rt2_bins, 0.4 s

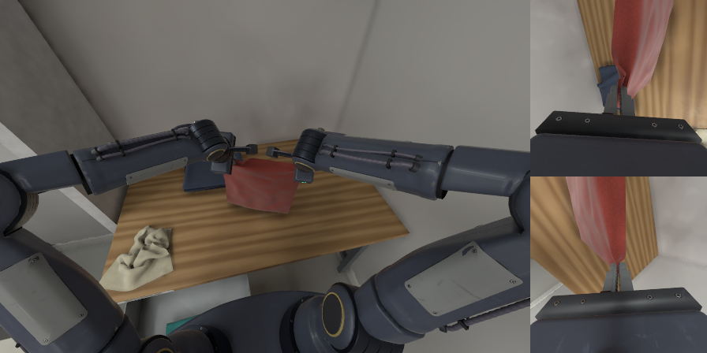R 458 -220 1152, 55 -20 -81, 76 -27 58, 4. L 536 -11 1154, 56 -20 -81, -76 27 -59, 4. Base. Head -12 48. Camera 50 -17 1602, 65 -14 -74, -21 -98 0

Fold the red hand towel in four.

0 94 141 101 135 146 128 241 93 141 101 134 146 129 249 128 128 128 128 128
